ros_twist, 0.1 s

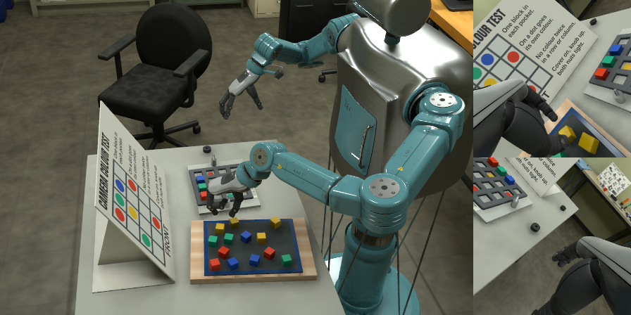R 353 -322 78, -11 0 -99, 99 0 -11, 96, tips 15 -12 123, 21 106 124, 4 106 125. L 549 130 87, 0 0 -100, -91 42 -1, 15, tips 15 -26 124, 16 -68 126, 6 -44 74. Base. Camera 837 1112 1024, -25 -76 -60, -95 30 2

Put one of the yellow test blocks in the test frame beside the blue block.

right_twist: {linear: {x: 0.000, y: 0.000, z: 0.000}, angular: {x: 0.00, y: 0.00, z: 0.00}}
right_gripper: {position: 0.096}
right_thumb: {thumb_x: 0.000, thumb_y: 0.000, thumb_z: 0.000}
right_index: {index_x: 0.000, index_y: 0.000, index_z: 0.000}
right_middle: {middle_x: 0.000, middle_y: 0.000, middle_z: 0.000}
left_twist: {linear: {x: -0.002, y: 0.021, z: 0.003}, angular: {x: 0.00, y: 0.00, z: 0.00}}
left_gripper: {position: 0.014}
left_thumb: {thumb_x: 0.000, thumb_y: 0.000, thumb_z: 0.000}
left_index: {index_x: 0.000, index_y: 0.000, index_z: 0.000}
left_middle: {middle_x: 0.000, middle_y: 0.000, middle_z: 0.000}
cmd_vel: {linear: {x: 0.000, y: 0.000}, angular: {z: 0.00}}
